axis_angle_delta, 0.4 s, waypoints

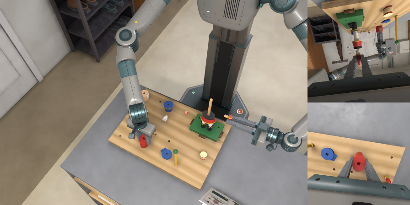R 732 -104 892, 0 0 -100, 1 -100 0, 42. L 516 233 1036, 1 -100 -8, 100 1 1, 17. Base. Camera 1194 330 2101, -46 -34 -82, -51 86 -7

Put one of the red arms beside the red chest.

right position: -1.6 1.0 4.3; rotation: -0.01 0.00 -1.00 5.9; gripper: 3.2
left position: 0.0 0.0 0.0; gripper: 0.0
base: 0.0 0.0 0.0
